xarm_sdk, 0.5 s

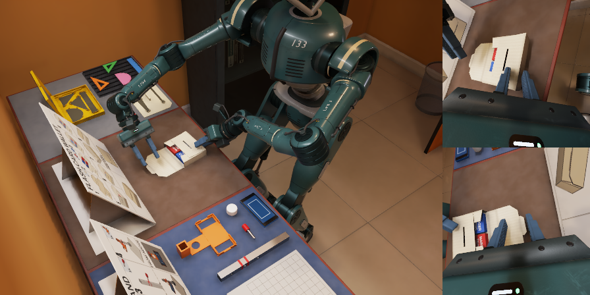R 576 -149 54, -1 66 -75, 99 -7 -8, 40. L 390 -103 34, 40 -62 -68, -84 4 -54, 25. Base. Camera 1020 705 1032, -47 -53 -71, -74 67 -1
right.set_servo_cartesian([576.0, -149.1, 54.5, -174.3, -40.7, 82.3])
right.set_gripper_position(312)
left.set_servo_cartesian([390.4, -102.7, 33.6, -141.7, -30.1, -114.6])
left.set_gripper_position(192)
base.move(0.0, 0.0, 0.0)

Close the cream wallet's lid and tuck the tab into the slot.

right.set_servo_cartesian([576.5, -146.1, 20.8, -171.9, -40.7, 80.8])
left.set_servo_cartesian([389.9, -102.5, 30.3, -142.4, -30.1, -114.2])
left.set_gripper_position(186)
base.move(0.0, 0.1, 0.0)
